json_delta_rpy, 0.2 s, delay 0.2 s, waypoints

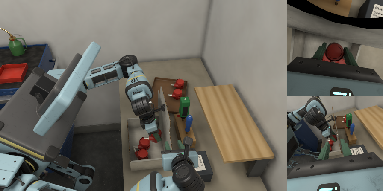R 632 -50 1068, -24 88 -42, 97 26 0, 35. L 556 138 884, 33 10 -94, 27 -96 -1, 55. Base. Camera 621 -578 1788, -13 73 -68, 99 16 -2

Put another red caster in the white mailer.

{"right": {"position": {"x": -0.4, "y": -0.1, "z": 0.0}, "rotation": {"roll": -0.2, "pitch": 0.1, "yaw": -0.2}}, "left": {"position": {"x": 1.6, "y": -6.0, "z": 1.0}, "rotation": {"roll": -0.2, "pitch": 0.0, "yaw": -0.1}, "grip": 0.36}, "base": {"forward": -0.6, "left": -0.5, "turn_left": 0.0}}
